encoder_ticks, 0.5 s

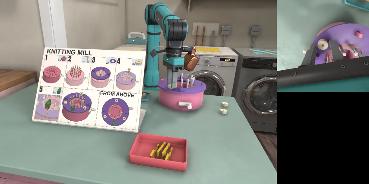R joints -17 0 100 0 80 -101, 629 173 115, 0 0 -100, -88 -47 0, 35. Camera 1497 212 399, -92 -20 -35, -21 98 1
1855,2046,3190,2045,2953,899,35

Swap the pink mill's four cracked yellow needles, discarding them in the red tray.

1855,2047,3190,2045,2954,938,0
